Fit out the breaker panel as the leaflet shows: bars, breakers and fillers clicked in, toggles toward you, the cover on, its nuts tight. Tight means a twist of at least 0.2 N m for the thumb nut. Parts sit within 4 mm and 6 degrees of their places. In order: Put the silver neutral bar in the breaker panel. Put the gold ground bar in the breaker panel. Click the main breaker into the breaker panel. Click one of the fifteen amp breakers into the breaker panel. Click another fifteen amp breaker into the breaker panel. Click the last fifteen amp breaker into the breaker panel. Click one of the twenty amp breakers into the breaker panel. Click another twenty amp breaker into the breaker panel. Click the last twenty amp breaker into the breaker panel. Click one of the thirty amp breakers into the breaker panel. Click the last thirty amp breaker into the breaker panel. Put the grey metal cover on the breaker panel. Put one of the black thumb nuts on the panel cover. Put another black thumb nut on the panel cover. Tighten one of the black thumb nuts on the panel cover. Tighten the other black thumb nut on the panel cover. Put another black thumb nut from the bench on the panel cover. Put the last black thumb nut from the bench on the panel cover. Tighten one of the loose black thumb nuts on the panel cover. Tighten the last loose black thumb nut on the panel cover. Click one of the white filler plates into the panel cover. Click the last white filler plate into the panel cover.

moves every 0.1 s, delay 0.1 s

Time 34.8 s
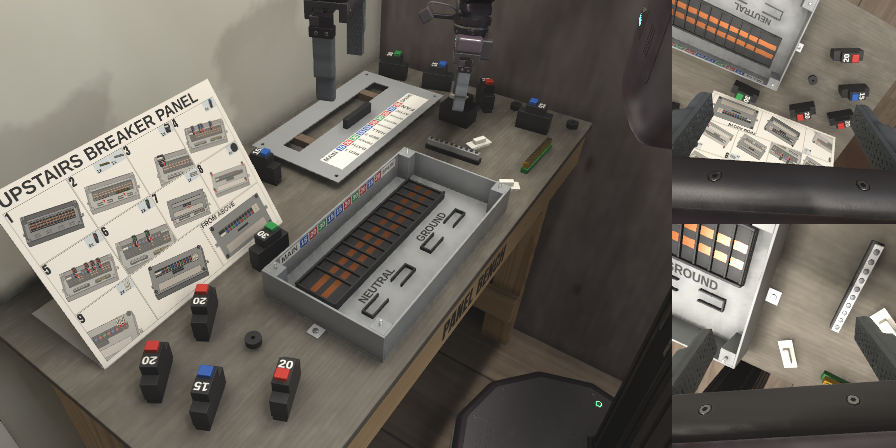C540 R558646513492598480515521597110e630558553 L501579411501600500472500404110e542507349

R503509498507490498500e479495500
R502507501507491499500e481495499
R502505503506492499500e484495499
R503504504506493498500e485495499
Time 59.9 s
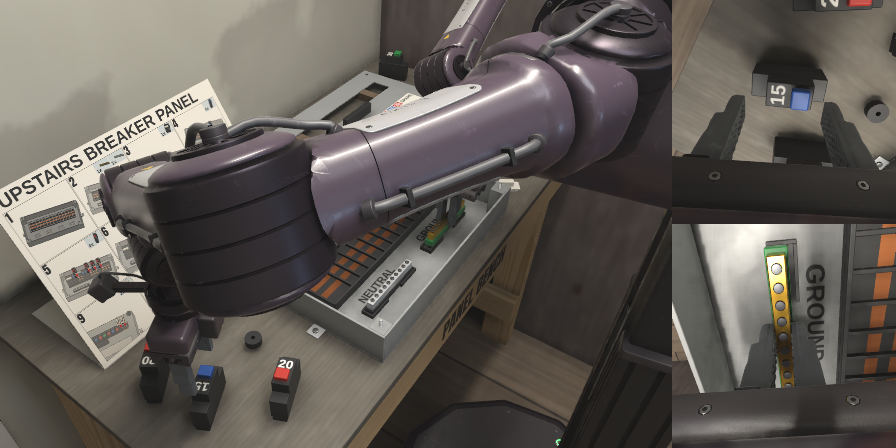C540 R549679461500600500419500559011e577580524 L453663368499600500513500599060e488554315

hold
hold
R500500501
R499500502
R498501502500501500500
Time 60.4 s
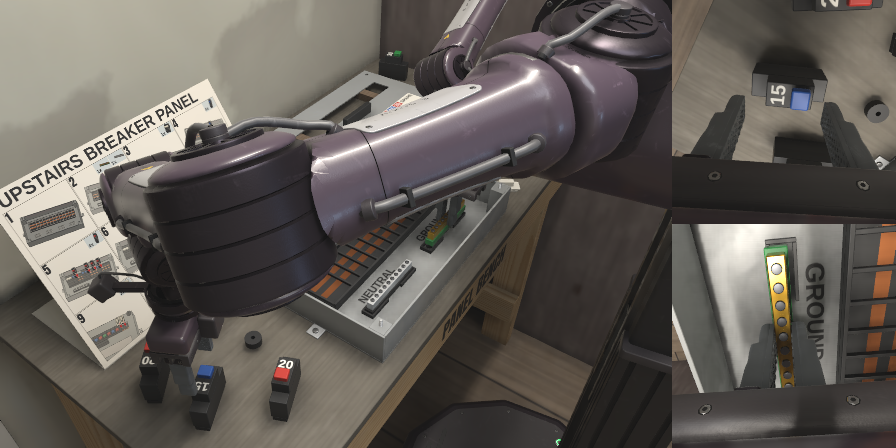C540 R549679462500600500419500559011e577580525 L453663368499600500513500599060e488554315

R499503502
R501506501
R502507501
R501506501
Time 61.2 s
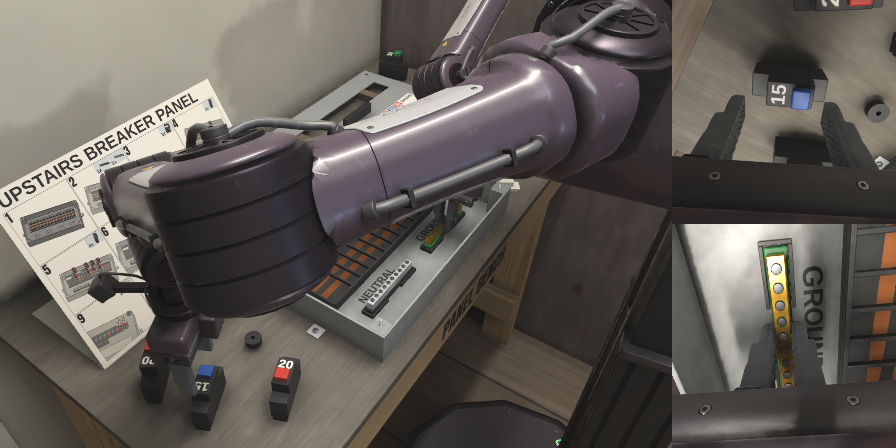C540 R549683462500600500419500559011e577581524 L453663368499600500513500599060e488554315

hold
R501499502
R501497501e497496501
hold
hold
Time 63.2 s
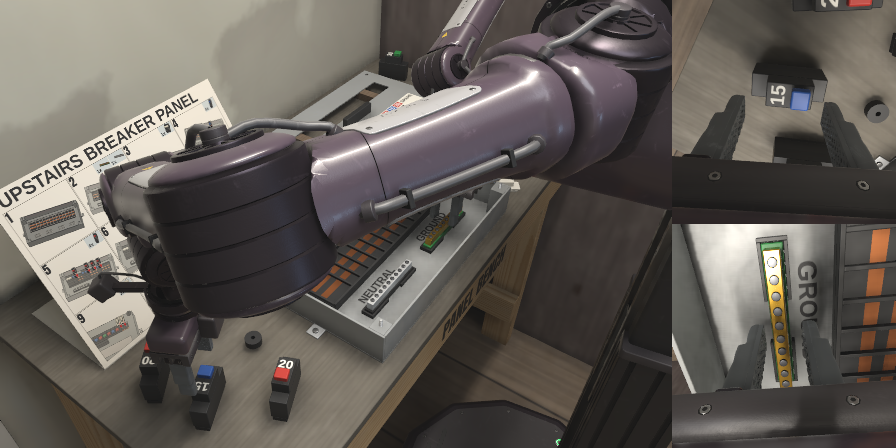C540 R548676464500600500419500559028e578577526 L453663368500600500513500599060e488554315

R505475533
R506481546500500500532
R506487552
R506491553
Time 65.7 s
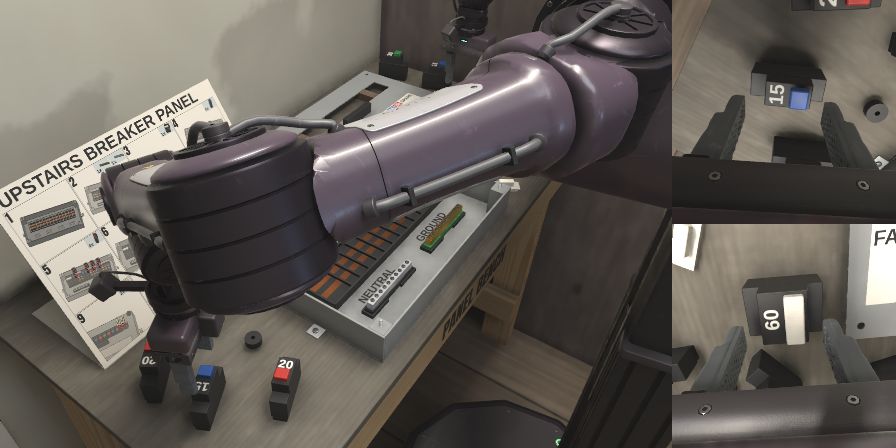C540 R571665566499600499420500561060e624558529 L453663369499600500513500599060e488554315

R501499498
hold
R500499498
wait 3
R500502499
R500506499501501499500
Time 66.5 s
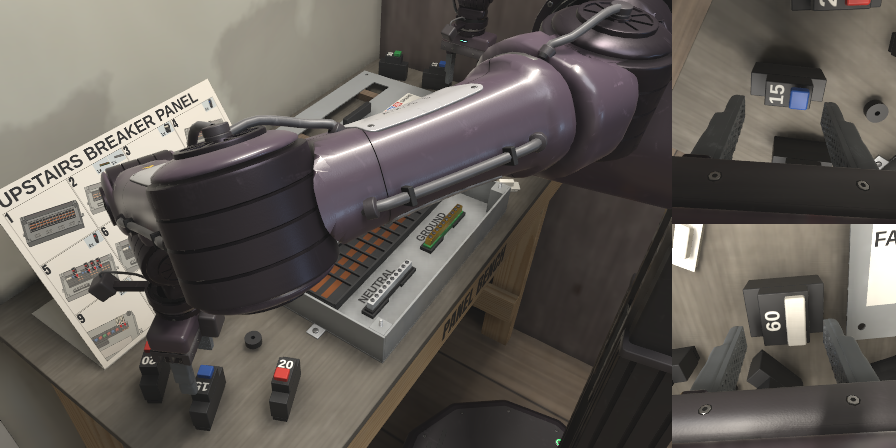C540 R571665566499600499420500561060e624558529 L453663369499600500513500599060e488554315

R500512499
R500516499
R500516499
R501513499
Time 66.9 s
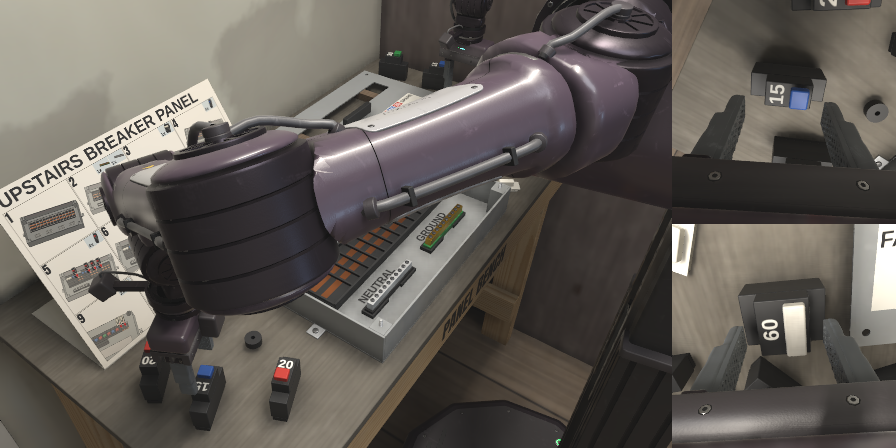C540 R571670566500600500421501561060e622560529 L453663369499600500513500599060e488554315

R502508499
R501505499500500500460
R501502499500500500460
R500501500501500500460
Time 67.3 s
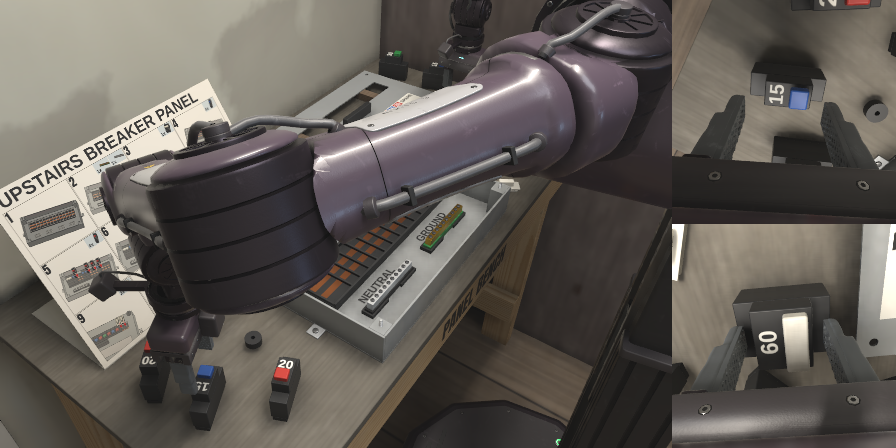C540 R571675566501600499421501561060e620561530 L453663369499600500513500599060e488554315

hold
R501499499500500500460
R501498499500500501460
R501499499500500500490
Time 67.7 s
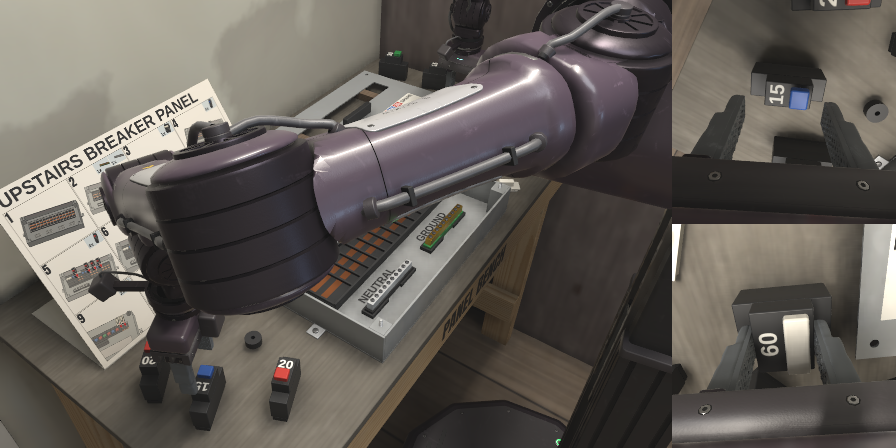C540 R571675566501600500421500561044e620561530 L453663369499600500513500599060e488554315

R500499499500500500490
R500499499500500500490
hold
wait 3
R500491497
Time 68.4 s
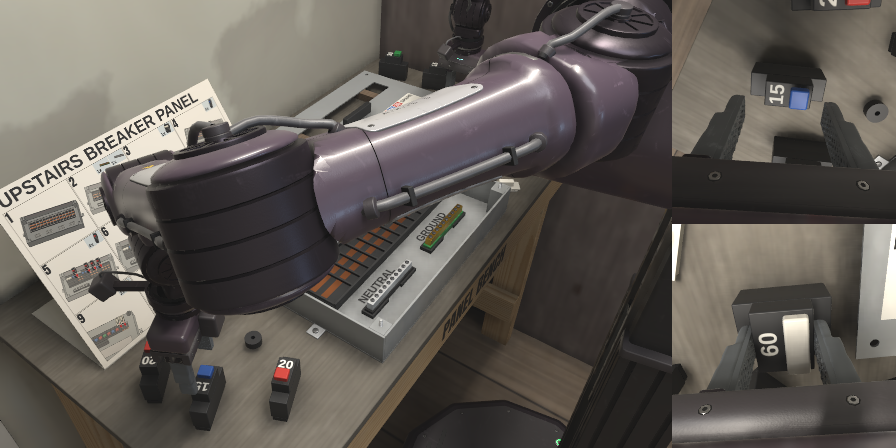C540 R571675566501600500421500561044e619561530 L453663369499600500513500599060e488554315

R500482496
R500469497500497500500
R498459496500492500500
R492459486500484500500
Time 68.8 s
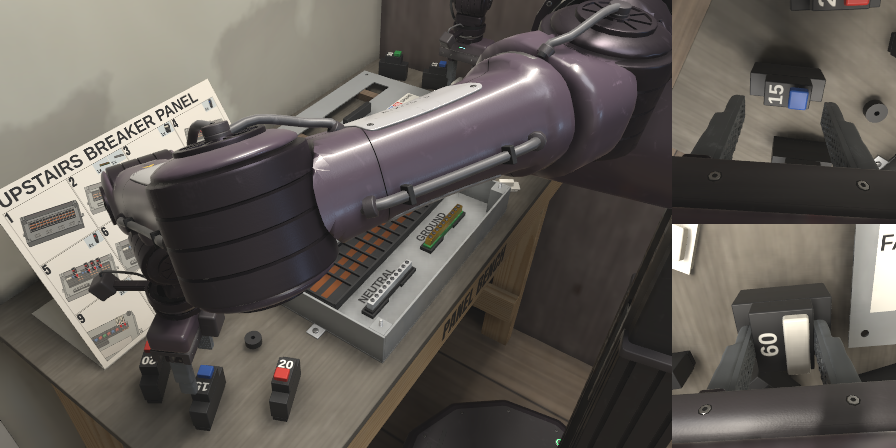C540 R571666566501600500419500558044e623559529 L453663369499600500513500599060e488554315

R486465473500476500500
R478474459500471500500
R472481449500469500500
R469488445500468500500
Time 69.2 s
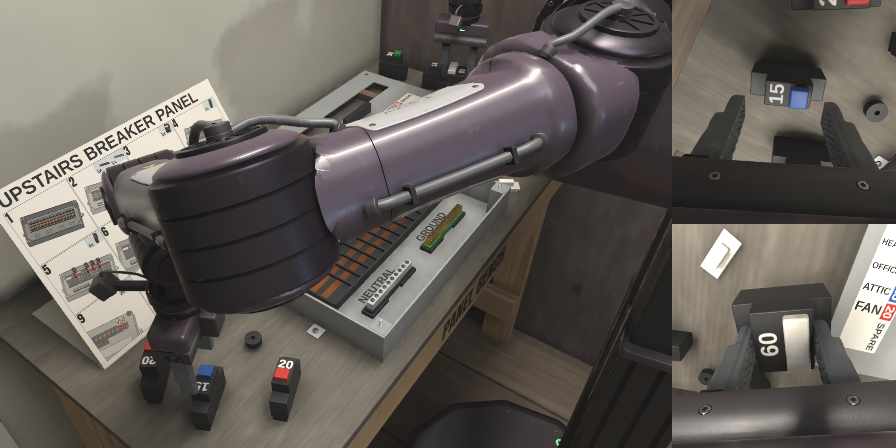C540 R563652552500600500403500525044e628556527 L453663369499600500513500599060e488554315

R469492444499468500500
R471496444499468500500
R472498445500468500500e470504509
R472499445500468500500
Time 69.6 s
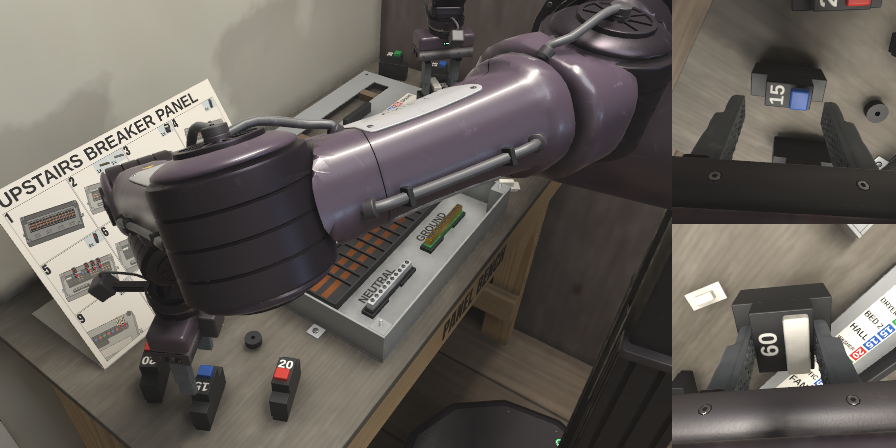C540 R548650525501600500405501470044e618558530 L453663369499600500513500599060e488554315

R471498445500468500500
R471498441499468499500
R469497440499469500500e443501502
R470498442499469501500e437487497
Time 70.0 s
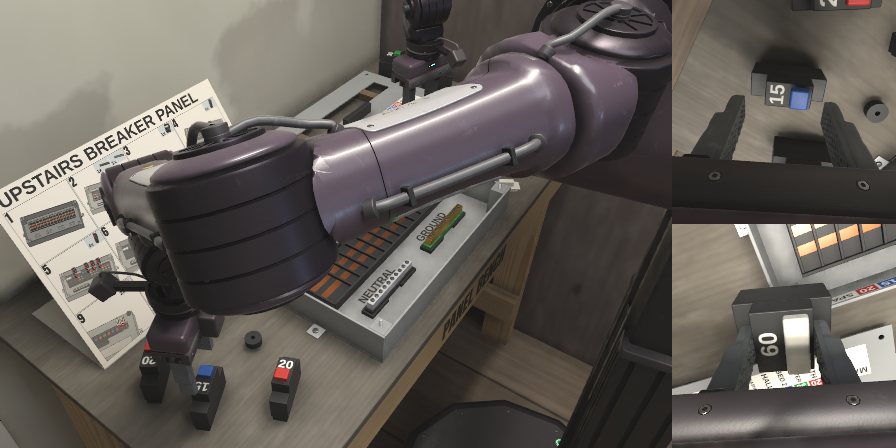C540 R535650500501600500430501428044e597560532 L453663369499600500513500599060e488554315

R471498446500468500500e433481491
R470498448500468500500e432483484
R469498447499468500500e435487476
R470497446499468500500
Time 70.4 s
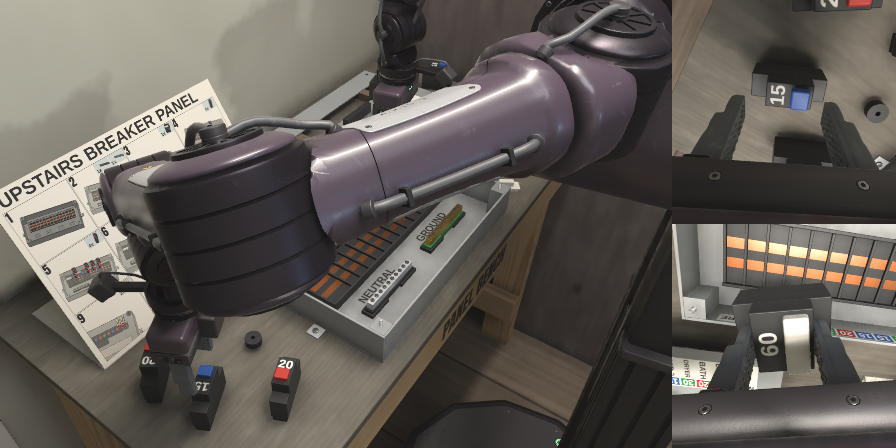C540 R523649479501600501466501406044e575554528 L453663368499600500513500599060e488554315

R471497445500468500500
R471497443500468501500
R471499443499468501500
R471503443499469500500
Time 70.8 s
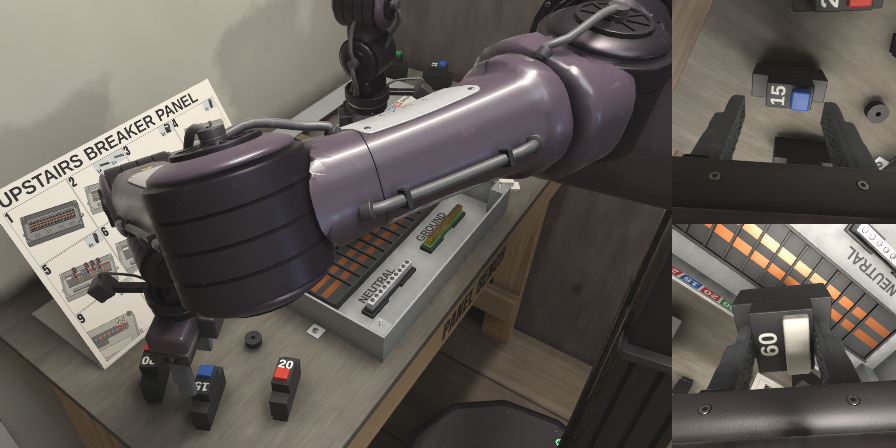C540 R510649455501600501515501401044e550553513 L453663368500600500513500599060e488554315

R472508445499469500500e461501448
R475515449499468501500
R478520455500468501500
R486525469500472501500
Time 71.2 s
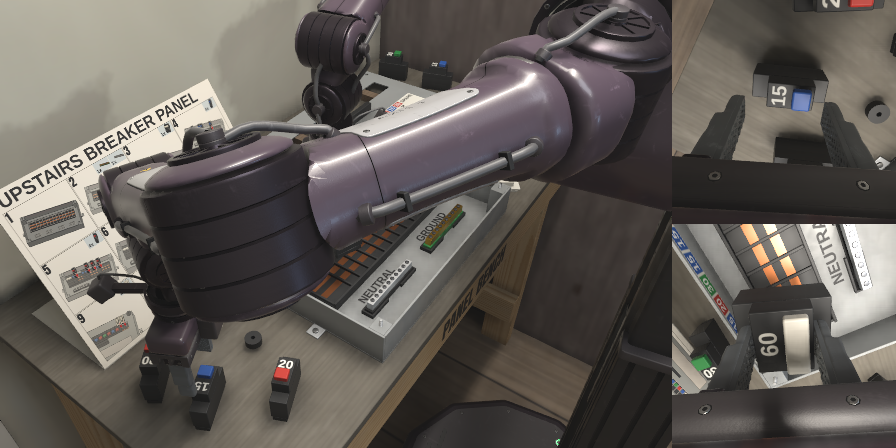C540 R498655431501600501560500420044e533554491 L453663368500600500513500599060e488554315

R492526484499478501500
R498521495499486500500
R501513501500493500500e499511494
R502506502e500509498
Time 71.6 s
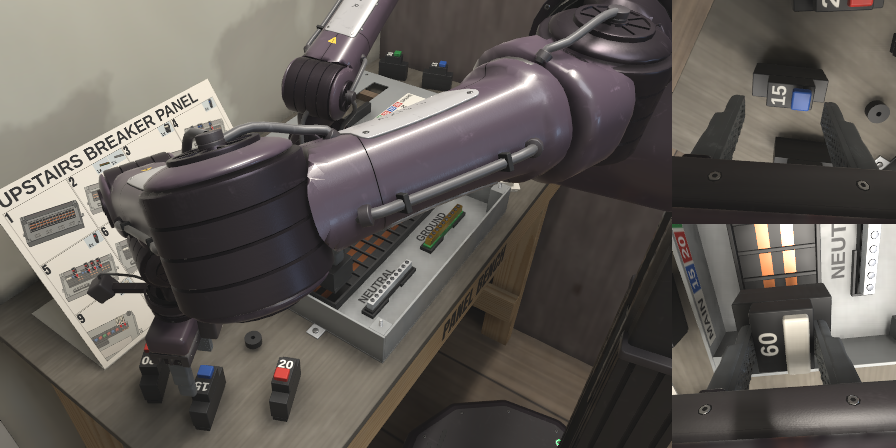C540 R494665424501600501580500440044e528559479 L453663368499600500513500599060e488554315

hold
hold
hold
R501498500
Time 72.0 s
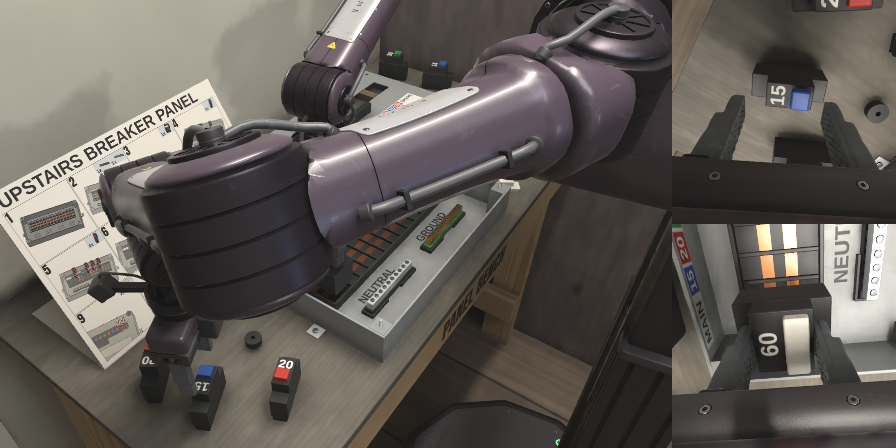C540 R494666425501600501581500441044e528561479 L453663368499600500513500599060e488554315

hold
R501501501
R502503502499500501500
R502504502
R501505503
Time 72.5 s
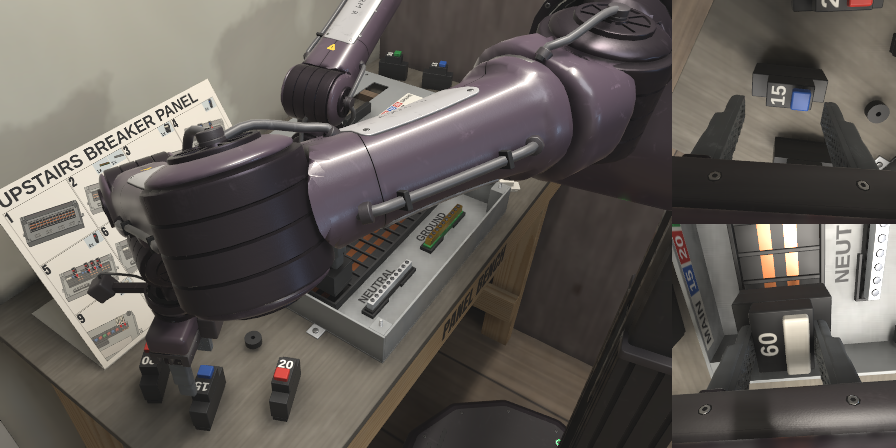C540 R494667425500600500581500441044e528561479 L453663368500600500513500599060e488554315

R501506502
R502506500
R501507500
R501507500
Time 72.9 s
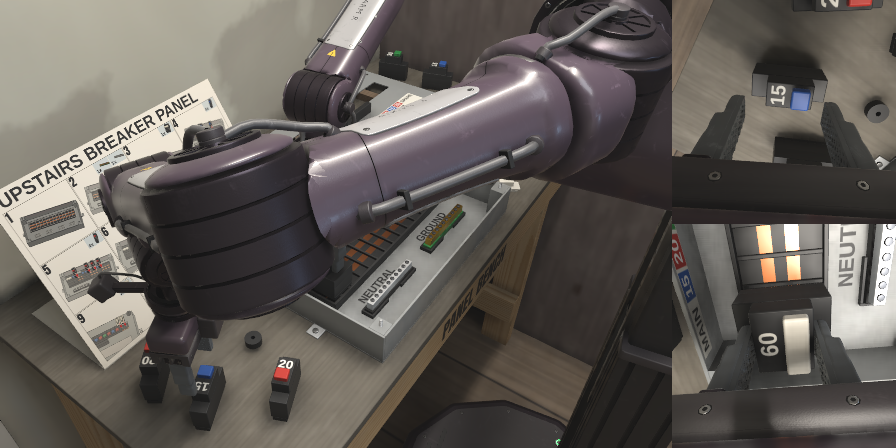C540 R494670425500600500581500441044e529564479 L453663368499600500513500599060e488554315

R501505501
R501505501
hold
hold
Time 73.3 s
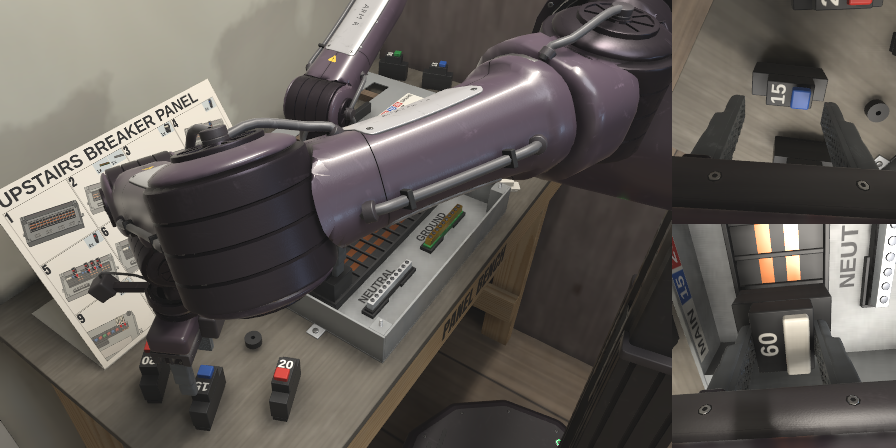C540 R494671425500600500581500441044e528564479 L453663368499600500513500599060e488554315

R500501501
R500498501
R500497501
hold
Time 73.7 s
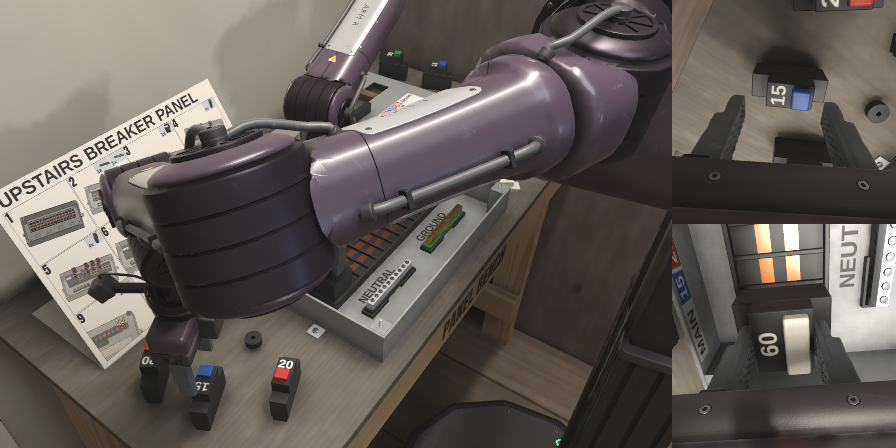C540 R494671425500600500581500441044e529564479 L453663368500600500513500599060e488554315

hold
R500498501500500500514
R500498501500500500513
hold
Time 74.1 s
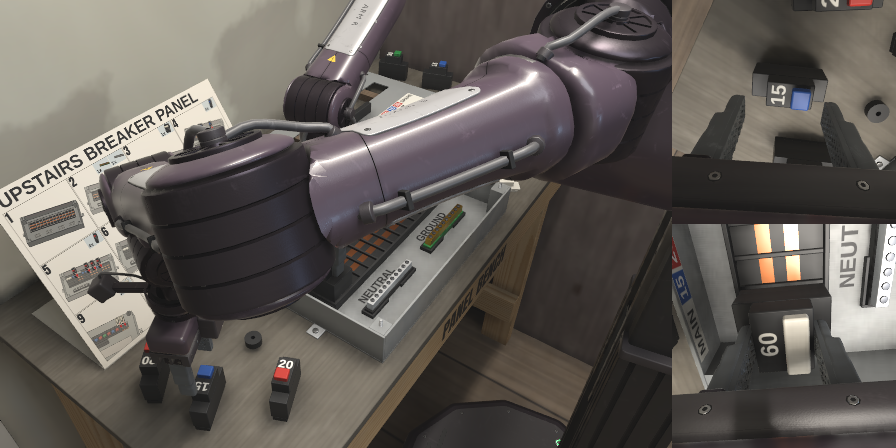C540 R494671425500600500581500441044e529564479 L453663368499600500513500599060e488554315

hold
hold
hold
hold
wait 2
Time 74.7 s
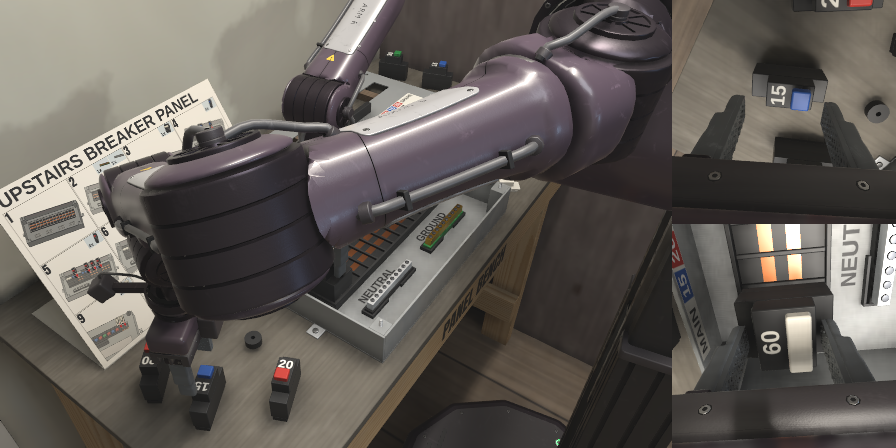C540 R494671425500600500581500441057e528564479 L453663368499600500513500599060e488554315

hold
R502500502
hold
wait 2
R502496501 L502503502
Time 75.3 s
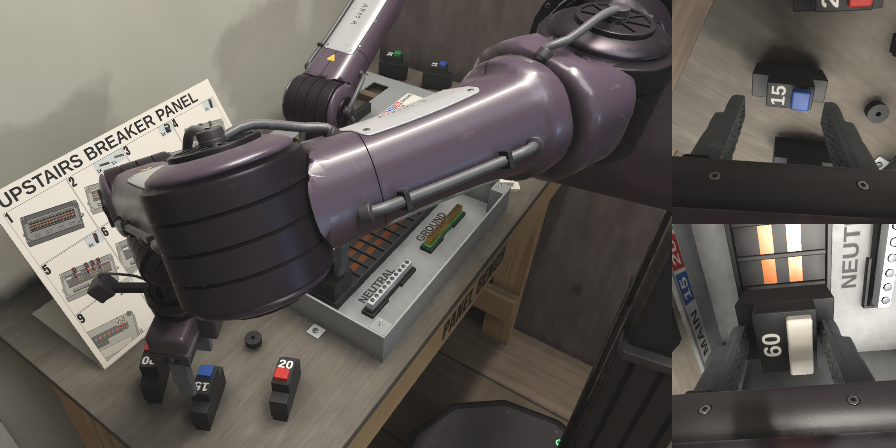C540 R494671425500600500581500441057e529564479 L453663368499600500513500599060e488554315

R502493501 L503508504500501500500
R502488502 L503515505
R503483503500501500500 L502520504500501500500
R505481506500506500500 L502519502
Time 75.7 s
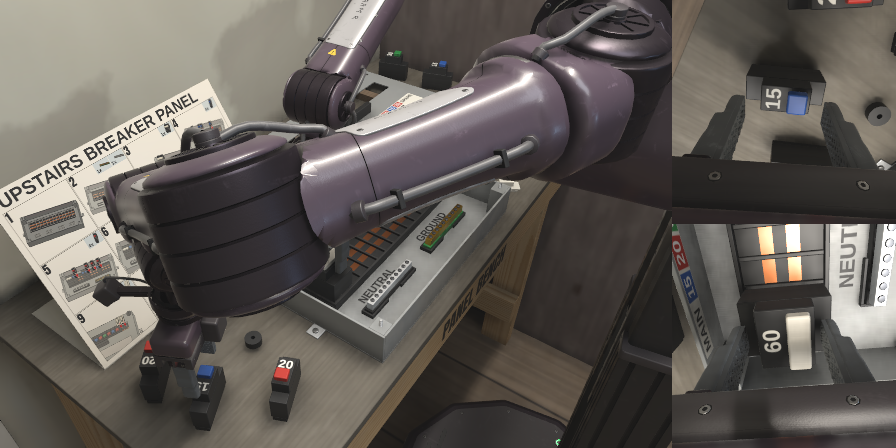C540 R494668426500600500581500441057e529562480 L454667370500600500514500599060e487556317

R508482511500513500500 L502515501
R511484518500526500500 L502510500
R514486525500538500503 L502505500500500500460
R519490530500546500500 L502501500500500500460
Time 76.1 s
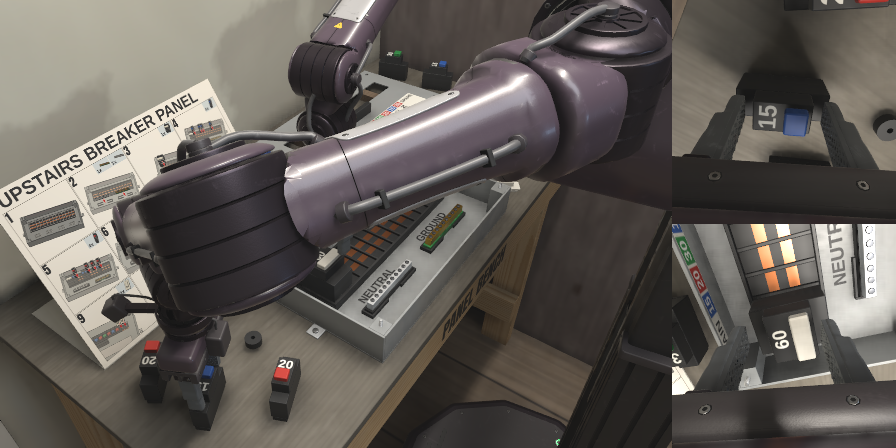C540 R497660432500600500560500420057e533560491 L454674370500600500514500599060e485559320

R521492532500550500500 L502500501500500501460
R522494533500551500500e520499530
R522496534500551500500e520493527 L502499500500500500460
R521497534500551500500e524498528 L501499500500500500460
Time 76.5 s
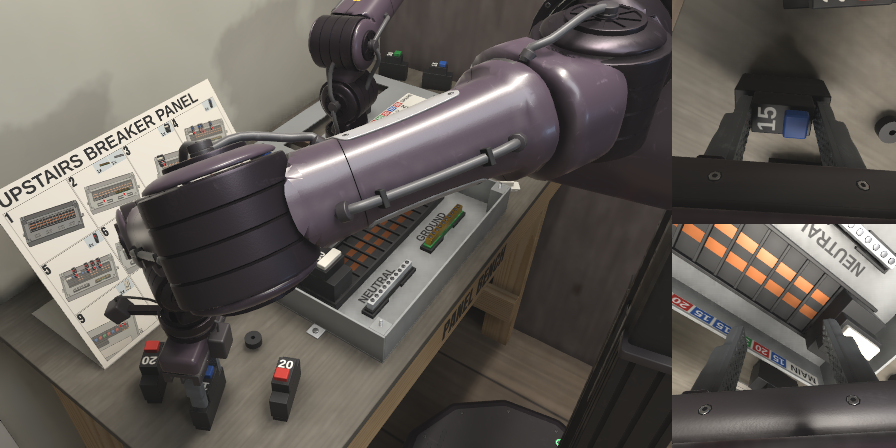C540 R505657444500600500499500400060e540561503 L454675370499600500514500599043e485559320

R521499535500551500500e528506528 L501499500500500500490
R520501535500551500500e530507527 L501499500500500500490
R521502534500551500500e528499523 L501499500500500500490
R521502533500551500500e528494521
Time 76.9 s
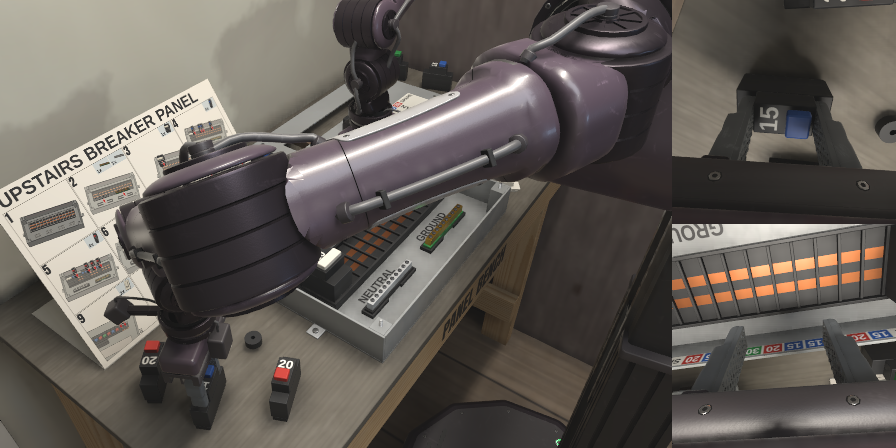C540 R513657459500600500429500430060e553561516 L454675370500600500514500599043e485559320

R520501532500551500500e530500519
R521501533499551499500e534504518
R521501533499551500500e536502517
R522500534500551500500
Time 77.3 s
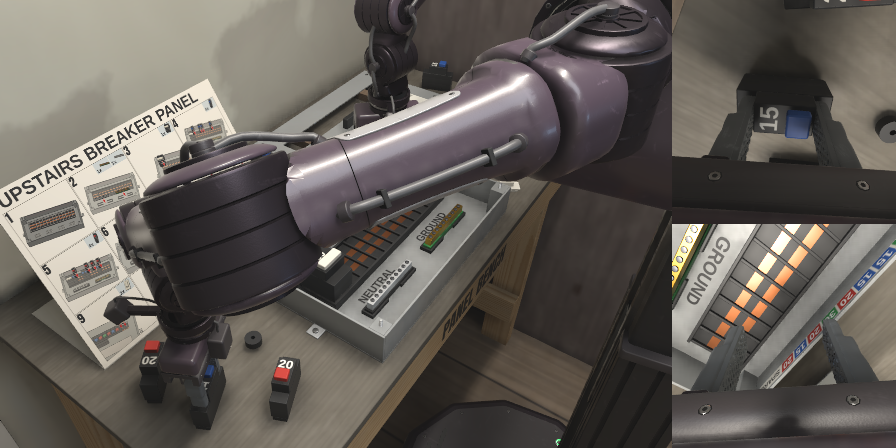C540 R521658473500600500400500500060e567561525 L454675370500600500514500599043e485559320

R523500533500551500500
R521500534500551500500
R520501535500550500500
R521501534500550500500
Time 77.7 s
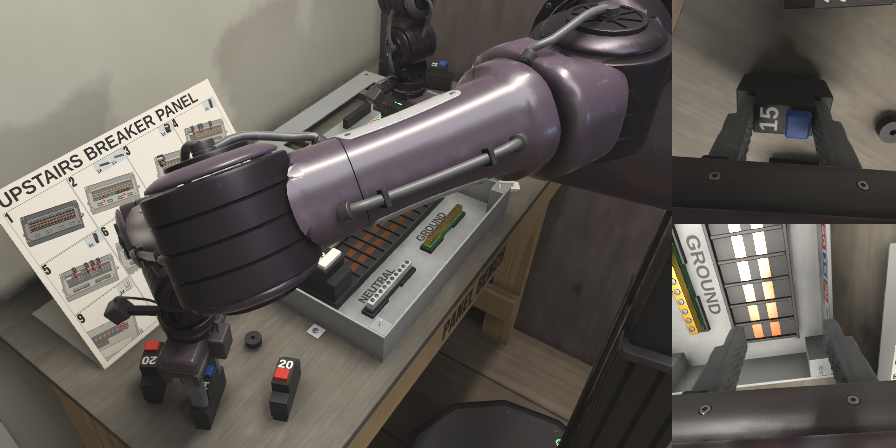C540 R531658490499600500436500577060e589562532 L454675370500600500514500599043e485559320

R522500533500551500500e534496503
R521500531500551500500
R518501529500551500500
R516502525500550500500
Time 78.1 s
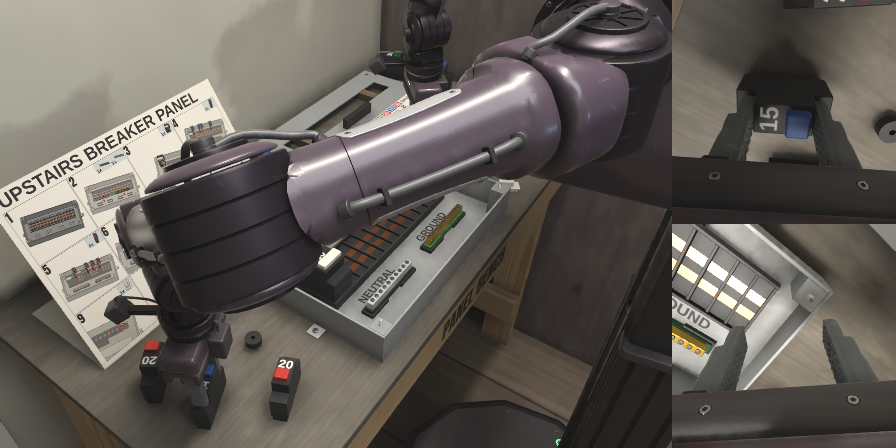C540 R539658503499600500499500600060e601561532 L454675370500600500514500599043e485559320

R513501520500548500500
R511500516500540500500
R509500513500529500500
R507500509500516500500
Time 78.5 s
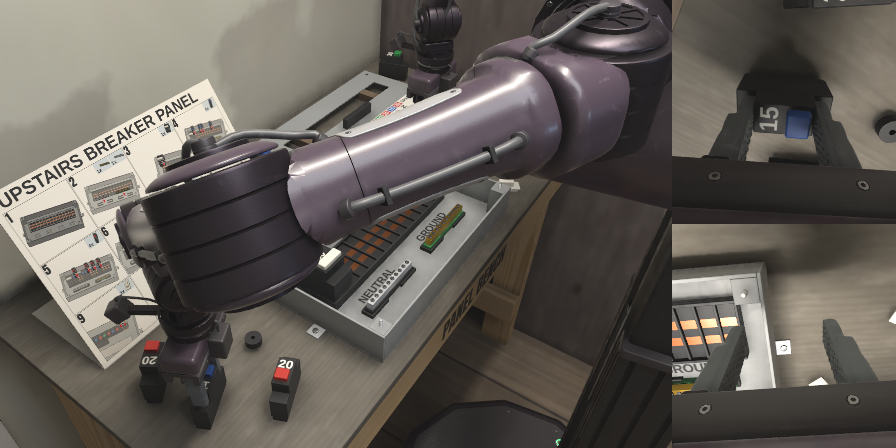C540 R545659513499600500564500577060e610560532 L454675370500600500514500599043e485559320

R504500505500506500500
hold
hold
hold
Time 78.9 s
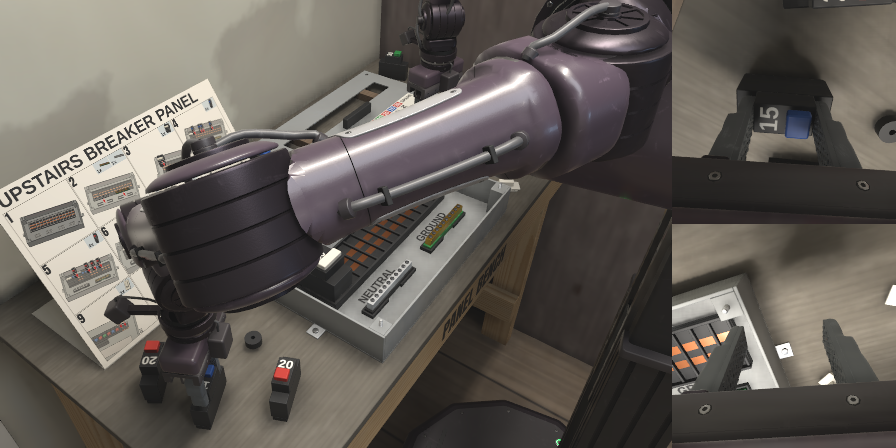C540 R547659516500600500575500567060e613560531 L454675370500600500514500599043e485559320

hold
hold
R500499499
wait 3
L501492500
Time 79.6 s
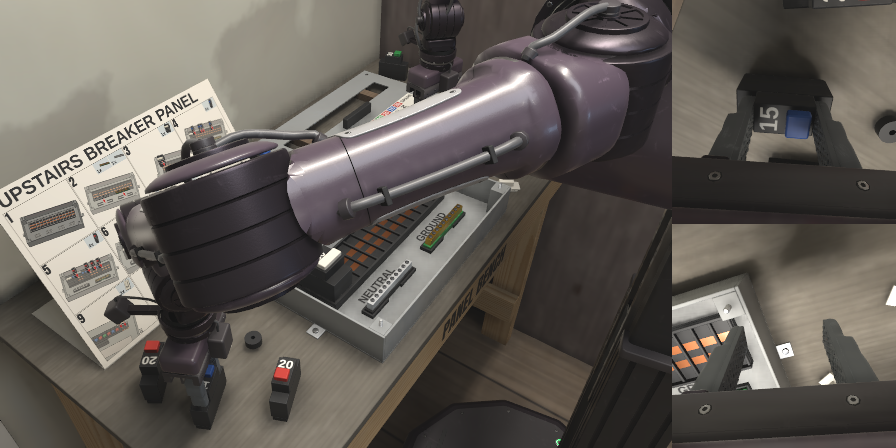C540 R546659516500600500574500567060e612560531 L454675370500600500514500599043e485559320

L503485503500501500500
L510478511500505500500
L519474521500510500500
L525471533500522500500
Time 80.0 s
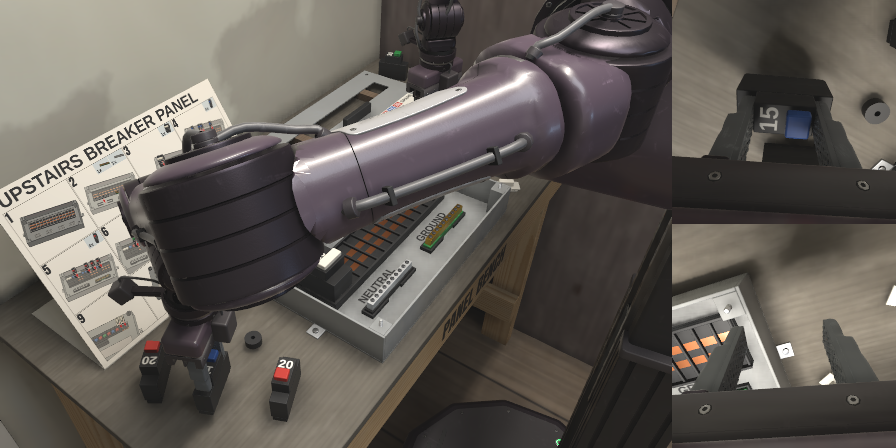C540 R546659516500600500574500567060e612560531 L457668374500600500519500598043e486557319

L530471541499534500500e489486522
Re497498501 L534474546499541500500e486484530
L536477547500545500500e486485536
L536479547500547500500
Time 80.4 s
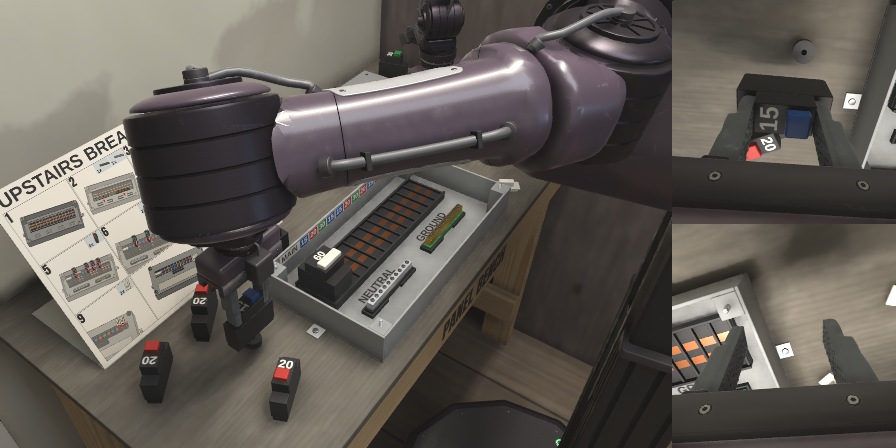C540 R546659516500600500574500567060e612560532 L470656392499600500566500575043e482551327

L536480546500546499500
L536481547500546499500
L535484547500546500500
L536487547500547500500e499487556
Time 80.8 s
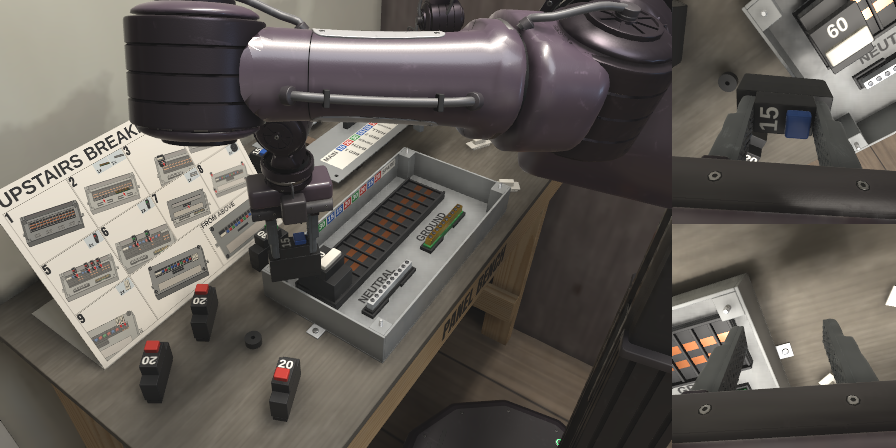C540 R546659516500600500574500567060e612559532 L485648413500600500599500513043e477546345

L536491544501545499500e504488555
L531500538501539499500
L524509531501531500500
R500499497 L516522519500519500500
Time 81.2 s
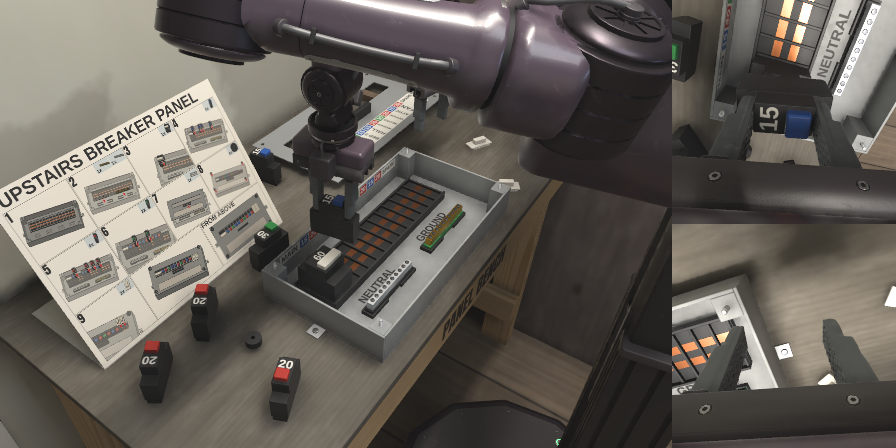C540 R547659516500600500574500567060e612559532 L499647432500600500587500451043e478541368

L508532508500508500500
L503536502
L500533499
L499524498
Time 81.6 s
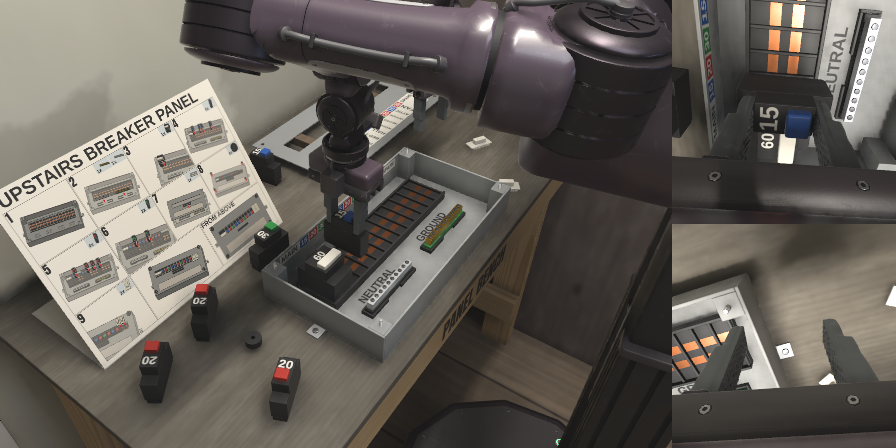C540 R546659516500600500574500567060e612560532 L502662436500600499581499441043e480551379

L500514498
L500506498
hold
hold
